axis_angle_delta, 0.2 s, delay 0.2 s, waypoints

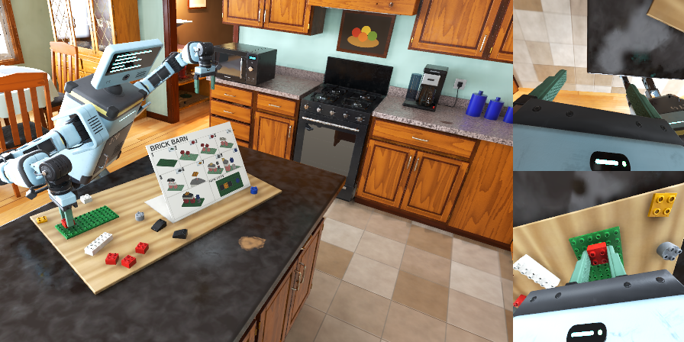R 260 -656 51, 0 1 -100, -84 54 0, 31. L 471 302 293, 0 0 -100, -47 -88 0, 110. Base. Camera 1017 -1569 831, -11 88 -47, 98 16 7

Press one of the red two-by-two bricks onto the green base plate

right position: 0.1 0.0 -0.3; rotation: -0.94 -0.07 -0.33 0.3; gripper: 0.0
left position: 0.0 0.0 0.0; rotation: 0.52 -0.85 -0.06 0.3
base: 0.0 0.0 0.0
